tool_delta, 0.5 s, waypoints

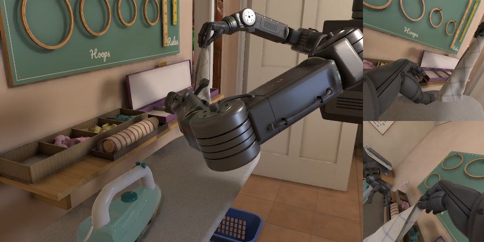R 79 80 1111, -51 81 -30, -68 -59 -43, 0, tips 12 38 105, 18 44 106, 5 40 106, -10 38 103, -23 40 92. L 8 249 959, 37 44 82, 83 23 -50, 49, tips 13 -8 105, 18 -70 105, 3 -70 105, -11 -71 103, -22 -69 93. Base. Camera 1366, 0 30 95, 100 0 0

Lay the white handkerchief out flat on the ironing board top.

R510503504500524469500t505531484i498481491m499490494r500500500l500500500 L497495503493506498491t500495500i500503500m500502500r500502500l499498499
